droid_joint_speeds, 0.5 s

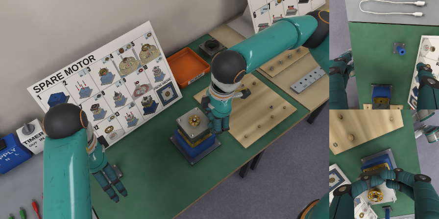R joints 123 58 -66 108 101 -96 -69, 481 -76 126, 9 5 -99, -85 53 -5, 0, tips 0 -9 129, 12 2 127, -12 10 131. L joints 132 64 -82 73 -73 101 25, 596 225 172, -1 0 -100, 97 -25 -1, 126, tips 0 76 146, 12 -74 147, -12 -74 147. Torso joints 354. Base. Camera 277 262 778, 44 -36 -82, -75 -65 -11

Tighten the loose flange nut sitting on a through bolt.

[0.05, 0.00, -0.08, 0.01, 0.02, 0.05, 1.55, 1.00, 0.000, 0.000, 0.000, 0.000, 0.000, 0.000, 0.000, 0.000, 0.000, -0.01, 0.00, 0.00, 0.00, 0.00, -0.01, 0.00, 0.00, 0.000, 0.000, 0.000, 0.000, 0.000, 0.000, 0.000, 0.000, 0.000, 0.003, 0.000, 0.000, 0.000]
